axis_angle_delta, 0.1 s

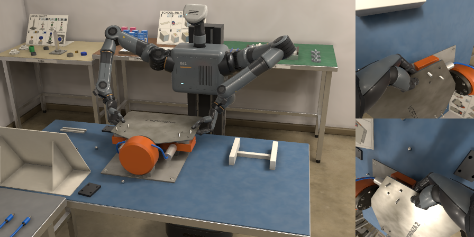R 428 -302 115, 38 91 -16, 16 -24 -96, 0, tips 18 47 121, 25 63 127, 6 59 126, -13 56 121. L 422 59 113, 49 -86 -14, -15 -24 96, 0, tips 18 -45 121, 25 -61 127, 6 -57 126, -13 -54 120. Base. Camera 2175 515 990, -87 -27 -41, -28 96 -3

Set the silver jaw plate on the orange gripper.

right position: -0.3 0.1 -0.1; rotation: 0.30 -0.66 0.69 0.2; gripper: 0.0; thumb: 0.2 2.0 -1.1; index: -0.3 -2.6 -1.0; middle: 0.0 -1.2 -0.5; ring: 0.0 -0.4 -0.1
left position: -0.2 0.1 -0.1; rotation: -0.09 -0.98 -0.20 0.2; gripper: 0.0; thumb: 0.2 -2.1 -1.1; index: -0.2 2.6 -1.1; middle: 0.0 1.2 -0.6; ring: 0.0 0.3 -0.1
base: 0.0 0.0 0.0
